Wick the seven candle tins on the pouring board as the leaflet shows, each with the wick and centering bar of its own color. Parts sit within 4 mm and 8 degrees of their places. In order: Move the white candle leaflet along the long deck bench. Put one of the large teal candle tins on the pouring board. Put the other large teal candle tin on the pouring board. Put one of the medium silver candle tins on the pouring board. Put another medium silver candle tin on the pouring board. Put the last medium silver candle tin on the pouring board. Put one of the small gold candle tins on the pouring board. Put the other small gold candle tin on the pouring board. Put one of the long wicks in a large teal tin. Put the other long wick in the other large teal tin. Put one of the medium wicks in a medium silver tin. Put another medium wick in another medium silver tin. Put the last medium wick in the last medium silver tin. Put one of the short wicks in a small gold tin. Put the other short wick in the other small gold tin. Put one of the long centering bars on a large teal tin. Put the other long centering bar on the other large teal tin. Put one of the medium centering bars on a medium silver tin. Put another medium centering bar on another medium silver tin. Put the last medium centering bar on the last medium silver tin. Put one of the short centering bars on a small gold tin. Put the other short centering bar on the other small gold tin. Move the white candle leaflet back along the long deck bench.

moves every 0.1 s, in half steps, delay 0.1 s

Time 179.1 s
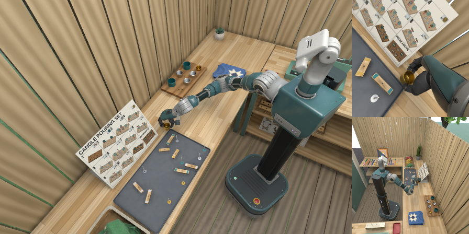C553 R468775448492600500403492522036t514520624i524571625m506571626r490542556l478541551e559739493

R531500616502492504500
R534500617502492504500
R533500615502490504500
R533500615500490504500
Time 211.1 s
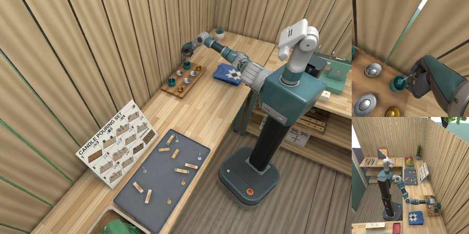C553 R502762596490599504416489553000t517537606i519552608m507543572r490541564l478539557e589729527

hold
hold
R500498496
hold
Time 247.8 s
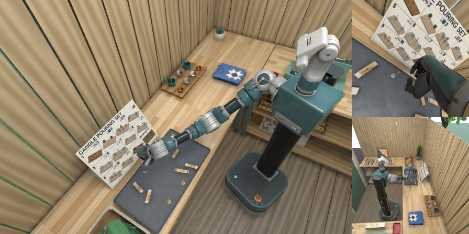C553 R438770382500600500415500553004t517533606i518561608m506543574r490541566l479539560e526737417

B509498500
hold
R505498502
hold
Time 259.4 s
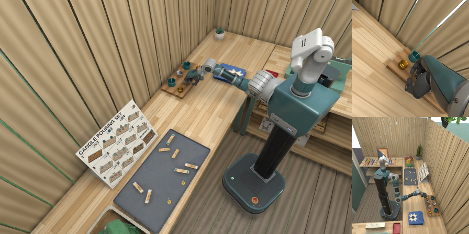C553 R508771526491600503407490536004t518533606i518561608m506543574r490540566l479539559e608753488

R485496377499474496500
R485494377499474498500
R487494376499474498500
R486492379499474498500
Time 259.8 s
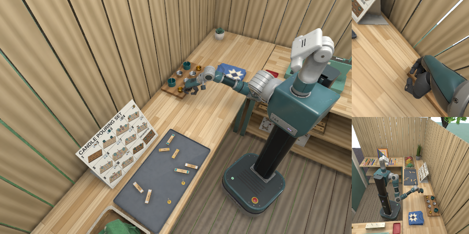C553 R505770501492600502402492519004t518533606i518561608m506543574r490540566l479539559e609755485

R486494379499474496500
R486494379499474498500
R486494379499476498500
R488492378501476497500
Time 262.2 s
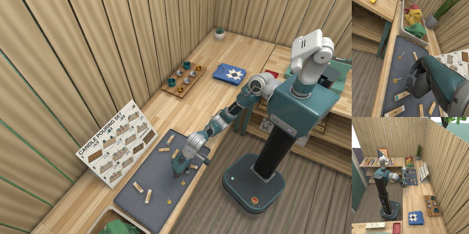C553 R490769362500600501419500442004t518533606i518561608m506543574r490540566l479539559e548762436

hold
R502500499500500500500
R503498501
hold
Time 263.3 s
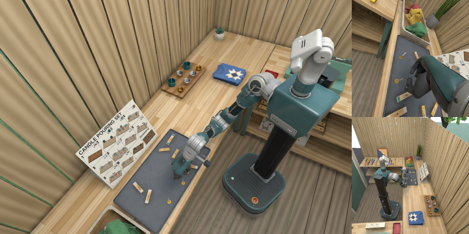C553 R490770361500600500419500442004t518533606i518561608m506543574r490540566l479539559e549762436

R500524500
R500548500
R503564501
R502560499
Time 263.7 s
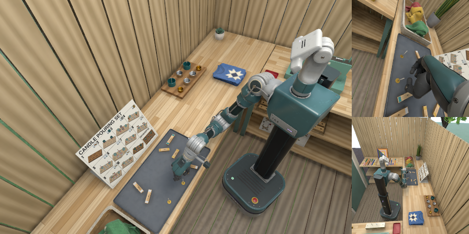C553 R490775362500600500419501442004t518533606i518561608m506543574r490540566l479539559e551763437

R502550499
R502536499
R503518501
hold
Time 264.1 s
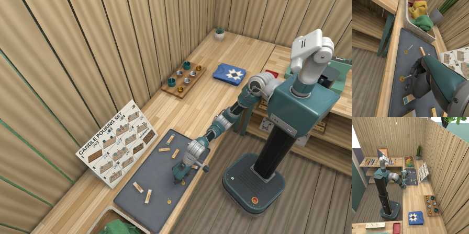C553 R490786362500600500419501442004t518533606i518561608m506543574r490540566l479539559e555765439

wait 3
R504498499
R503498497t500502500i500497500
Rt500504500i500495500
Ri501495500
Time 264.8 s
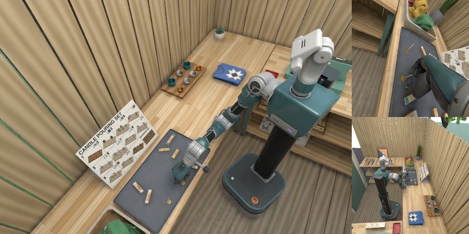C553 R490786361500600500419500442003t518533606i518560608m506543574r490540566l479539559e555765439

Rt500503500i501495500
Ri501495500
Rt500502500i500496500
Rt500499500i500499500
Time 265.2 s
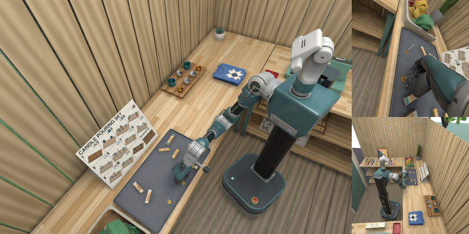C553 R490786361500600500419500442000t518537607i519554608m506543574r490540566l479539559e555765439

Rt500499499i500499499m500500499r500500499
R504498499m500500498l500500499
R504484500t500502499i500498499r500500498
R503468501l500500498
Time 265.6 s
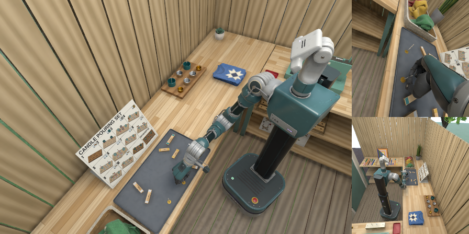C553 R490786361500600500419500442000t517536606i519553608m506543573r490540565l479539559e555765439

R500452500m500500499
R502448499t500501500
R504462499
hold
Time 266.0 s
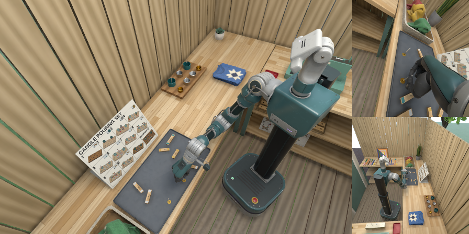C553 R490778361500600500419500442000t517537606i519552608m507543572r490540564l478539557e552764437

R503498501
hold
hold
R503498523
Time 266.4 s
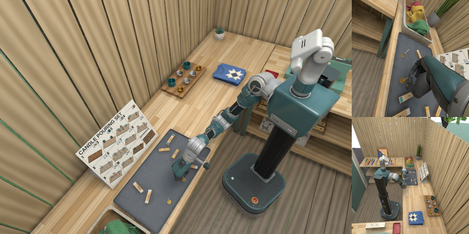C553 R490776361500600500419500442000t517537606i519552608m507543572r490540564l478539557e552764437

R502498549500502500500
R501496584501508502500
R500496603501512502500
R501494616501520502500
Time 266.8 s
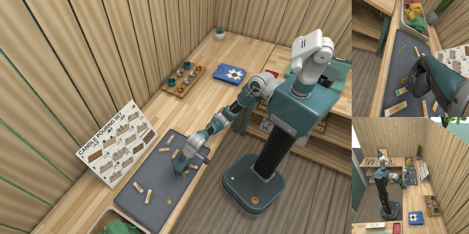C553 R490776370500600500418500443000t517537606i519552608m507543572r490540564l478539557e553764444

R502496618499524503500
R501496616499528503500
R501496616501528502500e548500561
R499494617503530501500
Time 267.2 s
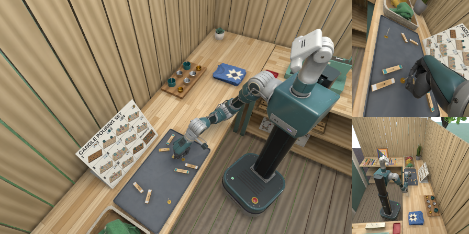C553 R490775394498600499410498457000t517537606i519552608m507543572r490540564l478539557e562764460

R502496618501530502500
R502496618501530502500
R502496618501528502500
R501494616501528504500
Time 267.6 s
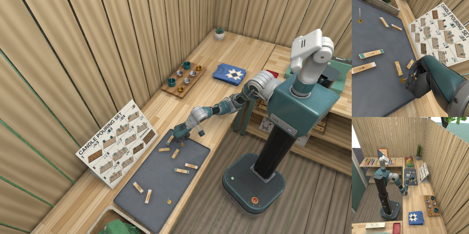C553 R490774417497600500403497476000t517537606i519552608m507543572r490540564l478539557e572764471

R501496616501528504500
R503496615501530502500
R501496616501530502500
R501494616501530504500
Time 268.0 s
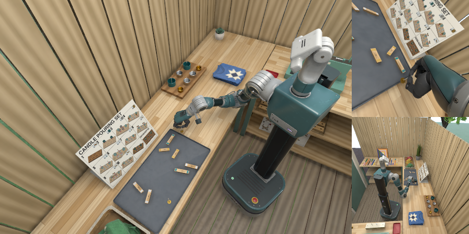C553 R489773441495600500400495496000t517537606i519552608m507543572r490540564l478539557e582762479

R501496616501530504500
R503496615501530502500
R500496614501528502500
R500494614503528501500
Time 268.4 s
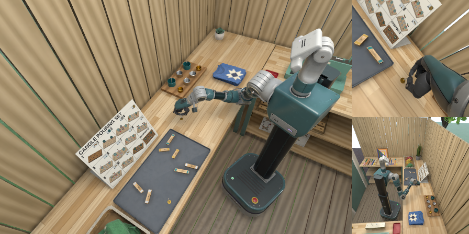C553 R489772465493600501402493517000t517537606i519552608m507543572r490540564l478539557e590760482

R501496616503530501500
R501496616501530504500
R500496614501528504500
R500494614501526504500
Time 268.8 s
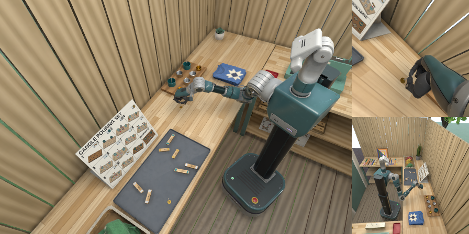C553 R489771489492600503407492536000t517537606i519552608m507543572r490540564l478539557e592758484

R500494614501524502500
R500494614501520502500
R502496611503514501500
R501498605503508501500
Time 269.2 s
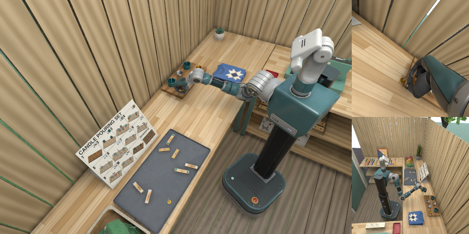C553 R489770512491600503414490551000t517537606i519552608m507543572r490540564l478539557e591756488

R502502592
R500508565
R502514538
R501510514
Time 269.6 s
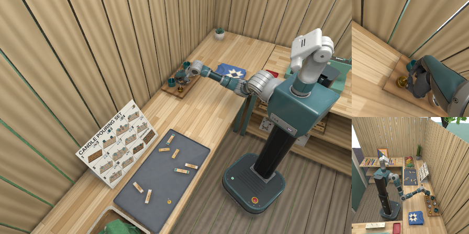C553 R489771531491599504416490554000t517537606i519552608m507543572r490540564l478539557e590752493

hold
hold
hold
R499500498
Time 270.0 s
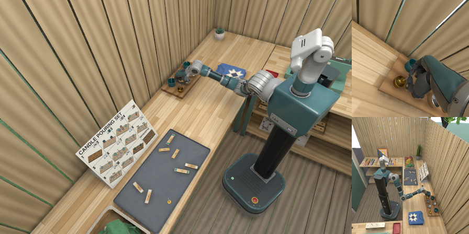C553 R489772533491599505416490554000t517537606i519552608m507543572r490540564l478539557e590752493

R499508498
R499524496e500500500
R498536494502500499500
R499540496
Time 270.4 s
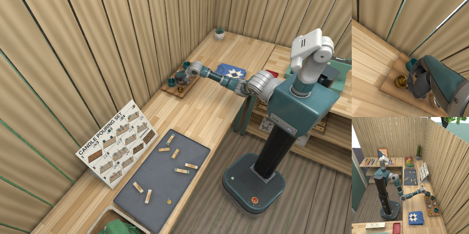C553 R488775533491599505416490553000t517537606i519552608m507543572r490540564l478539557e590752492

R501534497
R501524497
R501512497
Rt500500501i500499500
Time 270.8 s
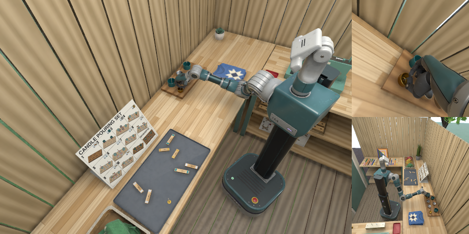C553 R488781533491599505416489554000t517537606i519552608m507543572r490540564l478539557e591754491

R502502499t500499500i500501500
Rt500498500i500502500
Rt500497500i500503500
Rt500497500i499504500
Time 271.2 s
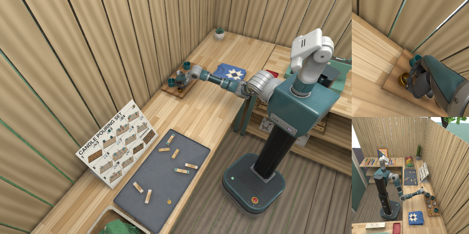C553 R488782533491599505416490554000t517536606i519553608m507543572r490540564l478539557e591754491

Rt500495500i499508500m500500501r500500501l500500501
Rt500498500m500500502
Rr500500502l500500502
hold
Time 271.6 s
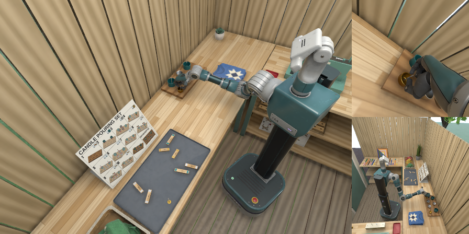C553 R488782533491599505416489554006t517532606i518561608m507543573r490540565l478539558e591754491

Rm500500501l501500501
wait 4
R499498496
hold
hold
hold
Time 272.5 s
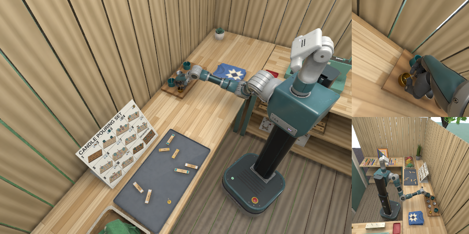C553 R488782533491599505416489554006t517532606i518562608m507543574r490540566l479539559e591754491

R500480483
R497464467t500501500i500499500
R495458433500498500500
R491468402
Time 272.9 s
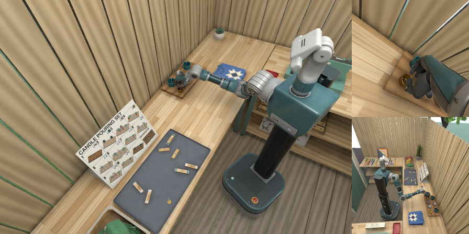C553 R488778530491599506416489554005t517532606i518562608m507543574r490540566l479539559e591754490

R490480383499494498500
R488490380499490498500
R488494380499488496500
R488494380499486496500
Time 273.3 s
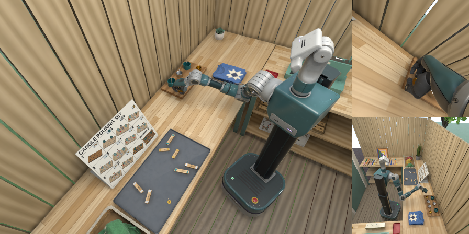C553 R486774509491599505414490550004t517533606i518561608m507543574r490540566l479539559e590758486

R490494379499486498500
R491494381499486498500
R491494381499484498500e473510481
R489492382497484497500e467508481
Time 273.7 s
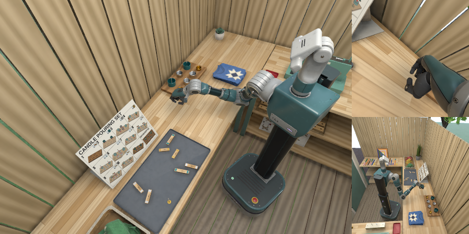C553 R484773485492600504410491542004t517533606i518561608m507543574r490540566l479539559e586761480

R491494381497484497500e462508476
R490494379499486498500e458510470
R490494379499486498500e454510467
R490492379499484498500
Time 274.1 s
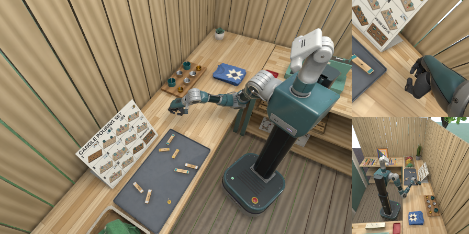C553 R482772461494600503406493533004t517533606i518561608m507543574r490540566l479539559e579763475

R491492381499484498500
R491492381499484498500
R491494381497486497500
R491494381497486497500
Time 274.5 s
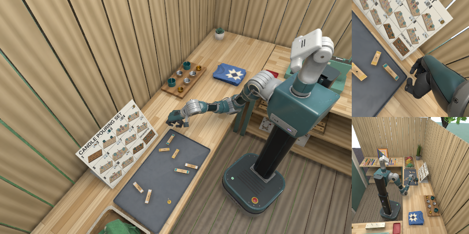C553 R480771437495600503403494522004t517533606i518561608m507543574r490540566l479539559e569765467

R493494380499486498500
R493492380499484498500
R493492380499484498500
R494492382497484499500
